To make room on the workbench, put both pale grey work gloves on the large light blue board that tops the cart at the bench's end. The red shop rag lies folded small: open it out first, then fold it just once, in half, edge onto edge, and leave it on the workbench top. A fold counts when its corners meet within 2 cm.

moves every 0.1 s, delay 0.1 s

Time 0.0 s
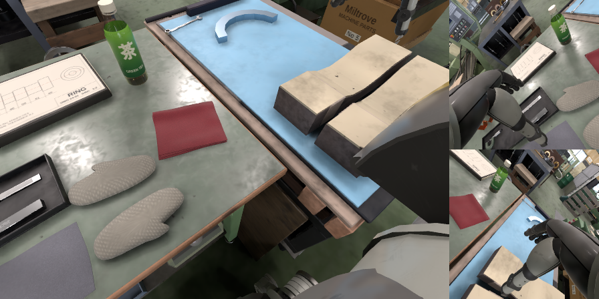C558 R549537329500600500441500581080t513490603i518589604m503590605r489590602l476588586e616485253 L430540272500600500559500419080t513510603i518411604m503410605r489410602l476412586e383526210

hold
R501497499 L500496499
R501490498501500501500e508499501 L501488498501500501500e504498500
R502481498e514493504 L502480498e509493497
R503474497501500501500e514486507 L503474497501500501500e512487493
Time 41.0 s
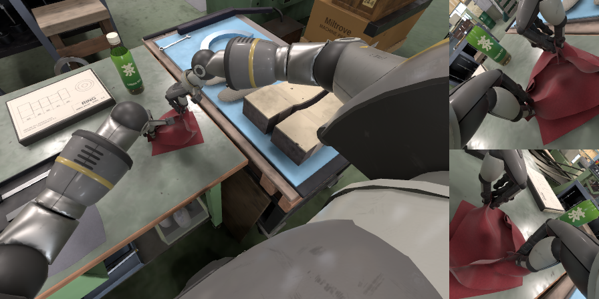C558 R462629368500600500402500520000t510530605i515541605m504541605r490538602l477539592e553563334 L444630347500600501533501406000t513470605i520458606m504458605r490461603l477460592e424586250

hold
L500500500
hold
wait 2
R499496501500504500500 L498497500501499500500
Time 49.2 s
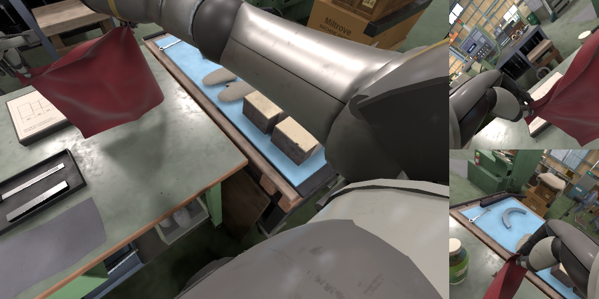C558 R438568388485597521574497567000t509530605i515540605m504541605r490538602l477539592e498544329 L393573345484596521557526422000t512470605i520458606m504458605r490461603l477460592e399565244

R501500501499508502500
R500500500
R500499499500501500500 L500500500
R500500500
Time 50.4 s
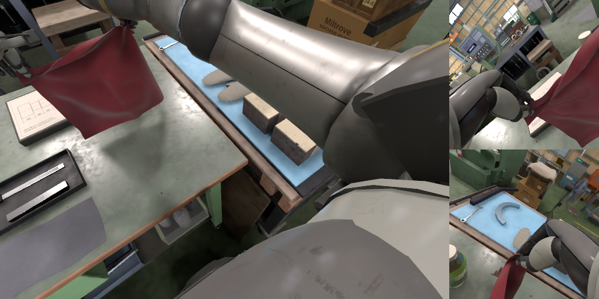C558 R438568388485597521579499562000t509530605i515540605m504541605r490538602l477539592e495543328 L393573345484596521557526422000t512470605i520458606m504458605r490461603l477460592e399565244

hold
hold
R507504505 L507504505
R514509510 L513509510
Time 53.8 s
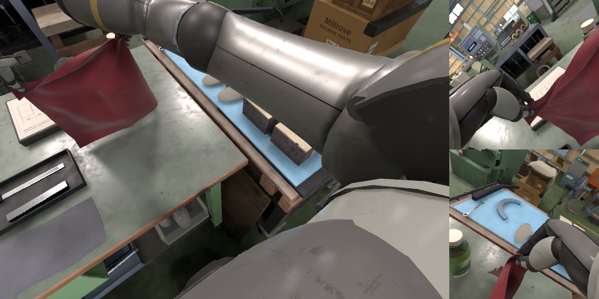C558 R436574382485597521579499562000t509530605i515540605m504541605r490538602l477539592e497550328 L391579339484596521557526422000t512470605i520458606m504458605r490461603l477460592e397570237

R518519496 L518519496
R518519495 L518520495e504510495
R518519494 L519520494e504509494
R518520493 L518520493
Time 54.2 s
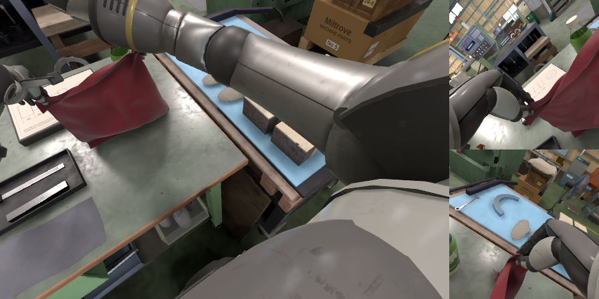C558 R444583380485596521579499562000t509530605i515540605m504541605r490538602l477539592e507558329 L399588337484596521557527422000t512470605i520458606m504458605r490461603l477460592e400574234

R518520492e522515503 L518520492
R519520491e522514503 L518521491
R518520490e522513502 L518520490
R518521489e522511501 L518520490
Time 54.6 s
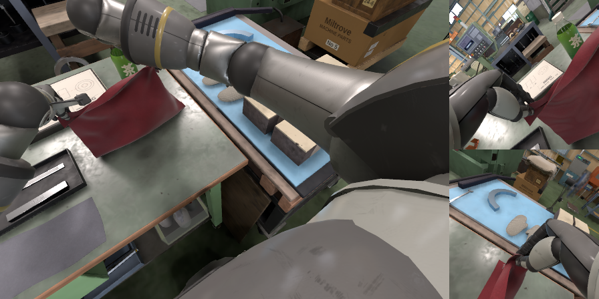C558 R452592376485597521579499562000t509530605i515540605m504541605r490538602l477539592e517565330 L407597333484596521557526422000t512470605i520458606m504458605r490461603l477460592e402580231

R518520490e521510500 L518520490
R516518491e518510499 L516518491
R512514493 L512514493
R507508496 L507508496
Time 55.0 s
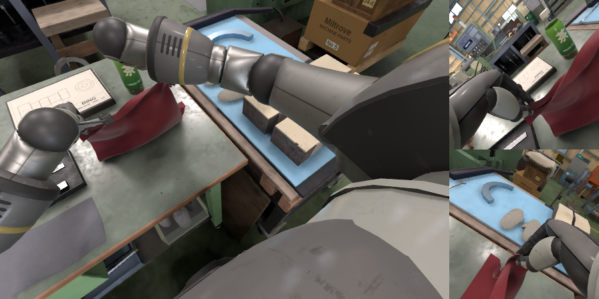C558 R459600372485597521579499562000t509530605i515540605m504541605r490538602l477539592e525569330 L414605329484596521557526422000t512470605i520458606m504458605r490461603l477460592e405585228

L503503498
hold
L499500500
hold
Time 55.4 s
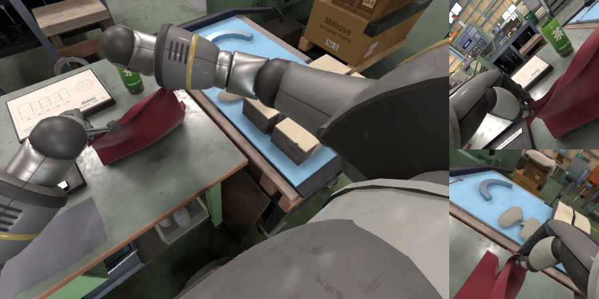C558 R461601371485597521579499562000t509530605i515540605m504541605r490538602l477539592e525570330 L415607328484596521557526422000t512470605i520458606m504458605r490461603l477460592e405585228

hold
hold
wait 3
R504507494501497500500 L503505494
R508514486503493499500 L507512487501500501500
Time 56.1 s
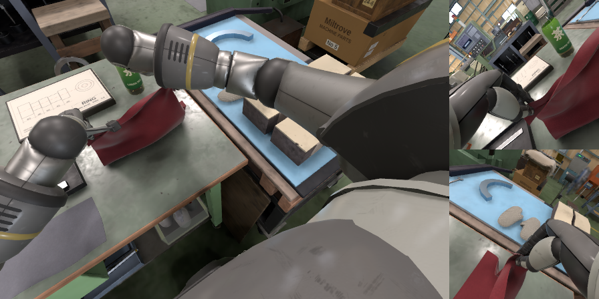C558 R461603370484596521577499563000t509530605i515540605m504541605r490538602l477539592e527571330 L415607327484596521557526422000t512470605i520458606m504458605r490461603l477460592e406586227

R513522479505489499500 L512519480502500501500
R515527474507485499500 L515524475502500501500
R518531470507484499500 L516526472502500502500
R518531469507484499500e534510493 L516524472e504510474
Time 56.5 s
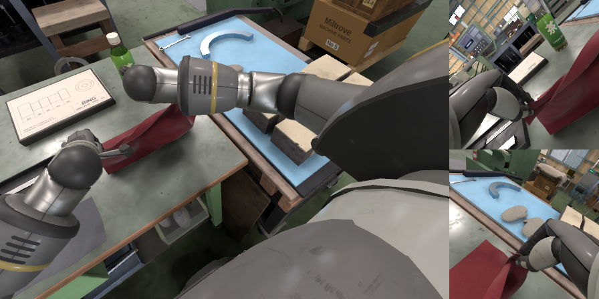C558 R468614359481594527563491577000t509530605i515540605m504541605r490538602l477539592e540577327 L421617317482595524557530423000t512470605i520458606m504458605r490461603l477460592e408592217

R518528469506485498500e530506494 L514522472501500501500e503508476
R518525470505487497500e526506493 L514520474e504507477
R517522472504489498500e522506493 L514518476
R515519473503490498500e519504493 L512516478
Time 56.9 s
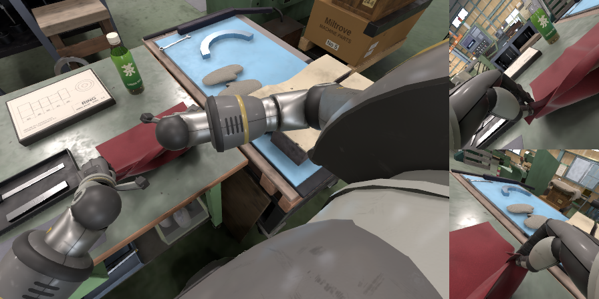C558 R475625346478593531545482587000t509530605i515540605m504541605r490538602l477539592e552580324 L428626305481595525556531423000t512470605i520458606m504458605r490461603l477460592e410595207

R514517473502490497500e516504493 L512516478500500500500
R514516474502491497500e514504493 L512514478
R515516475502492497500e513504493 L512515478
R514515476502492497500e512504494 L511515480
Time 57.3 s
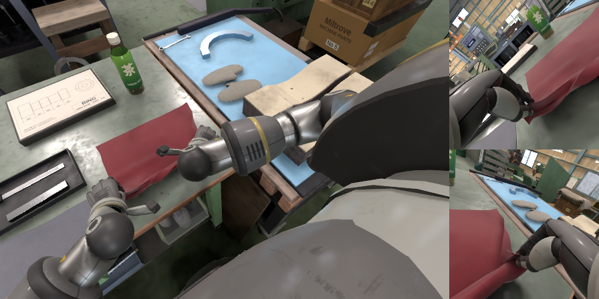C558 R482632335478593531532477592000t509530605i515540605m504541605r490538602l477539592e559582321 L433633296481595525556531423000t512470605i520458606m504458605r490461602l477460592e412597199

R512513478501493498500e509503494 L510512483
R509511484501495498500 L507508487
R505506491501497499500 L504504493
hold
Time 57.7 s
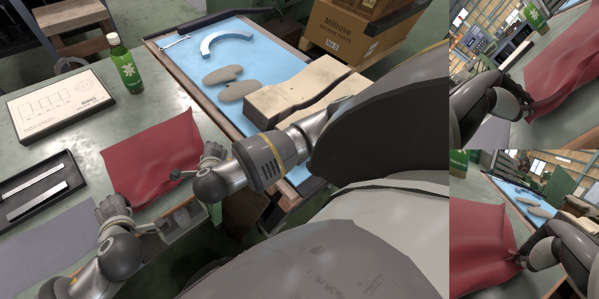C558 R486637328478593531524475594000t509530605i515540605m504541605r490538602l477539592e562583319 L436636290481595525556531423000t512470605i520458606m504458605r490461603l477460592e413597194

hold
hold
hold
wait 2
Rt505514495i502495498m499501499r499506502l498505501 Lt502486495i498505498m500500499r499495501l498495501
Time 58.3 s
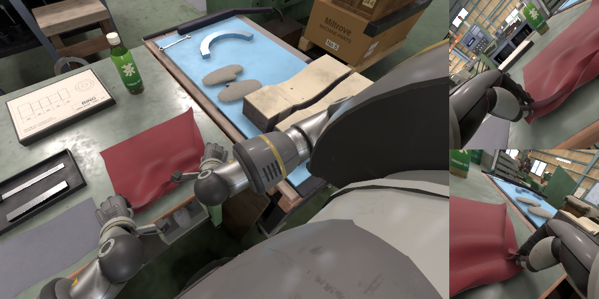C558 R486637327478593530524475594000t509530605i515540605m504541605r490538602l477539592e562583319 L436636290481595525556531423000t512470605i520458606m504458605r490461603l477460592e414597194

Rt504496500i502510502m499516501r498519502l497519503 Lt501504499i499489501m499486501r498481502l497483502
Rt503480500i502526502m499524501r499530501l499528501 Lt501520500i499475501m500473501r498474501l499470500
Rt503476500i501528501m500526500r499528500l502527499 Lt501525500i499472500m500476500r500476499
Ri501525498r501516498 Lt500521500i498479499r502487498l502484498
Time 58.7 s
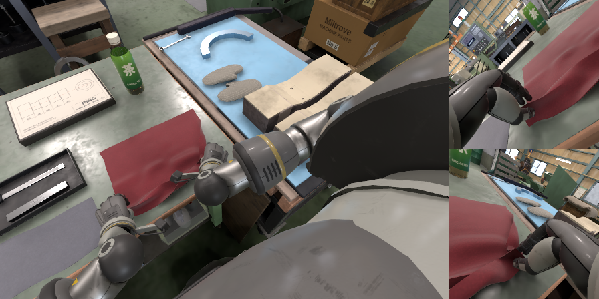C558 R486637327478593530524475594032t512516605i517559607m503563606r488565604l475565594e562583319 L436636290481595525556531423034t513484605i519437607m503436606r488438604l475434593e414597194

Rt500491499i500513498m500509499r502507498l502509498 Lm500492499r502490498l502492499
Lt500503499i499497499
Ri500501500
Rr500501500 Ll501499499
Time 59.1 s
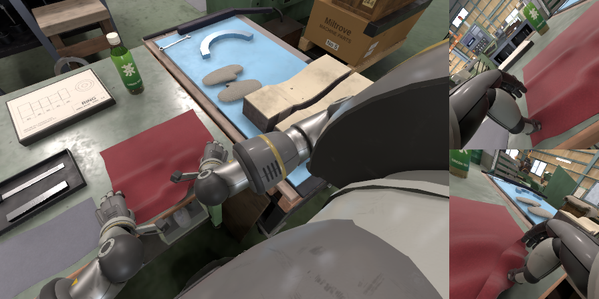C558 R486637327478593531524475594052t513507604i517572605m503571605r490572602l477574592e562583319 L436636290481595525556531423052t513493604i517428605m503428605r490428602l477426592e414597194

R500499500 Ll501500500
R503492499 L500497499
R506482498 L500492497t500500501
R508471500499497499500 L500487495
R508464504498494497500e514478512 L500482494l499500500
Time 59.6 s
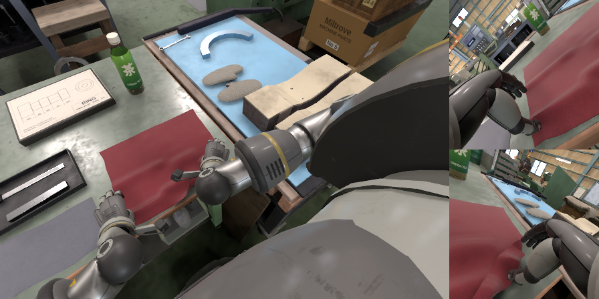C558 R487631327478593530523475594052t512507604i518572605m503571605r490572602l477574592e565580320 L436634289481595525556531423052t513493604i517428605m503428605r490428602l478426592e413597193

R504472511498490495500e513475513 L500478494
R499487517497486494500e512476511 L498475495499500499500
R495497520496484494500 L493478504497500498500
R493501521496484494500 L488484515495500496500
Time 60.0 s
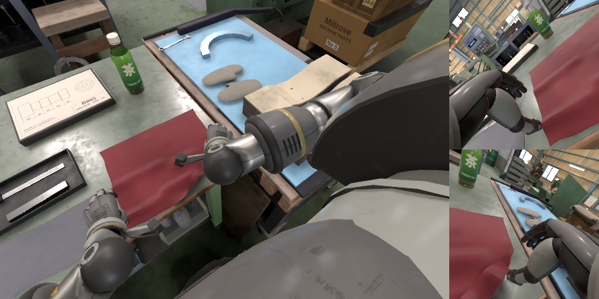C558 R488622332480595523505478597052t512507604i518572605m503572605r490572602l477574592e571569325 L436624287482595524557530423052t513493605i517428605m503428605r490428602l477426592e410595194

R492502522496484493500 L486492523494500495500
R492502521496484493500 L484499525493500495500e493495525
R493502521496484494500 L484503526493500495500e493494526
R493503521496484494500 L484503527494500495500
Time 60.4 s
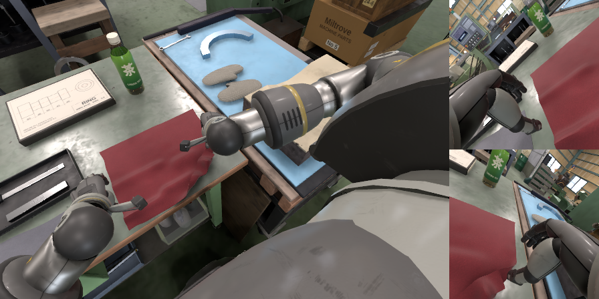C558 R485623341486598513478485596052t512507604i518572605m503572605r490572602l477574592e573562328 L429622297489598515558518421052t513493605i517428605m503428605r490428602l477426592e407593204

R493503521497484494500 L485503526494500496500
R492503521497484494500 L486503524494500496500
R492503521496485494500 L487503521495500496500
R493502519496486494500e492489507 L489502517496500497500
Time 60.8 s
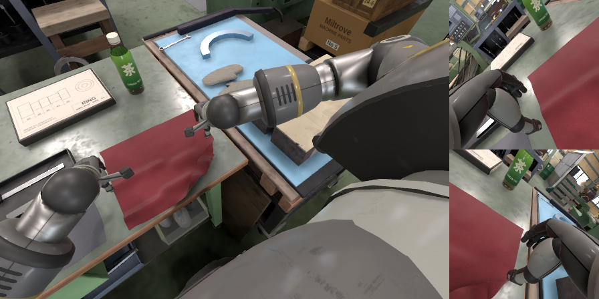C558 R482624350493600505455493589052t512507604i518572605m503572605r490572602l477574592e572558330 L423623307496600505559507420052t513493605i517428605m503428605r490428602l477426592e406591214

R494502515498489495500e493490506 L492501512497500498500
R496501511499492497500 L495501508498500498500
R498501505499496498500 L498501505
hold
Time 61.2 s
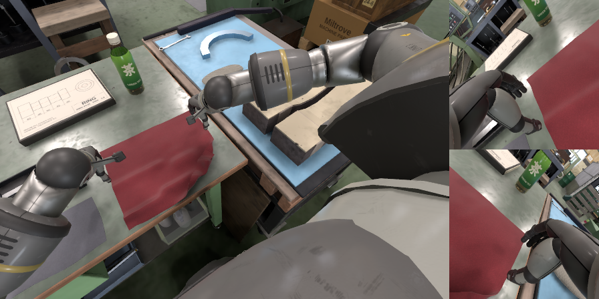C558 R480625356500600501441499581052t512507604i518572605m503572605r490572602l477574592e569555333 L420624312500600501559501419052t513493605i517428605m503428605r490428602l477426592e406590218

R500500500500500500500
hold
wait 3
L500501499
hold
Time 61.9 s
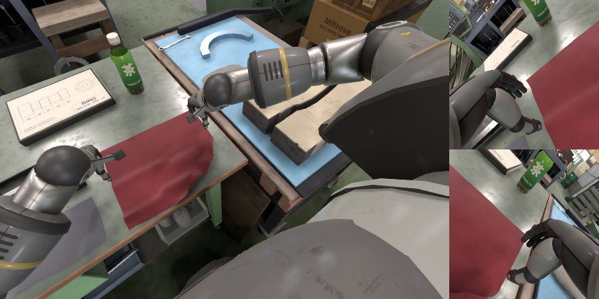C558 R480625356500600501441499581052t512507604i518572605m503572605r490572602l477574592e569555332 L420624313500600501559501419052t513493605i517428605m503428605r490428602l477426592e406590218

hold
hold
R496504506t500503500i500498500m500497500r500497500l500497500 L496504508499501500500t500499500i500503500m500503500r500503500l500501500
R492508512500501500500t500505500i500499500m500499500 L492509516499502500500i500501500m500501500l500503500
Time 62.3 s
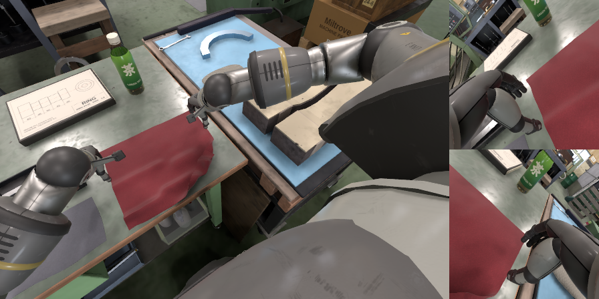C558 R479626357500600501441499581051t512507604i518571605m503571605r490572602l477573592e568556333 L419625314499600501559501419052t513493605i517428605m503429605r490428602l477427592e407590219

R490511516500502500500t501510500i500496500m500498500 L490512520500502500500t500493499i500504500m500502499
R489512517500502500500t500501500i500498500 L489511521501502500500t500499500i500502500m500502500l500500499
R489512517500502500500 L489511522500502500500t500498500i500503500m500502500l500500499e501496516
R489512517500503500500 L489512522500502500500t500501500i501500500
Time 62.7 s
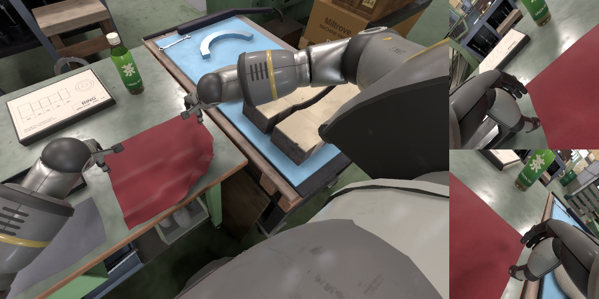C558 R475631364500600500444500583044t513512604i518568605m503569605r490569602l477571592e562559334 L415630323500600501556501417046t513490605i517432605m503431605r490430602l477429592e408589226

R489513518 L489513522500502500500
R490513516500502500500 L490512520501502500500
R494513510 L493513513
R497514504 L497515505
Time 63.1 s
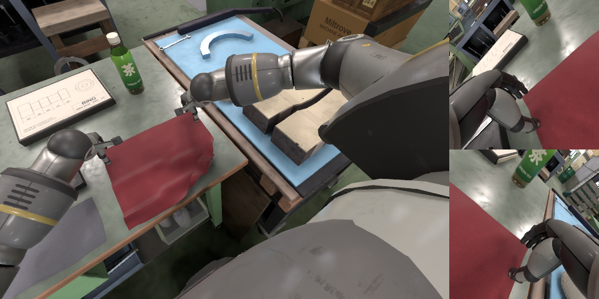C558 R471636371500600500446500584046t513510604i518568605m503569605r490569602l477571592e555562334 L411636331500600501554501416046t513490604i518431605m503432605r490431602l477429591e410588232

R499511501 L499512501
R500507500 L500508500
R500506500e498500500 L500507500
R500506499e498500500 L501507500
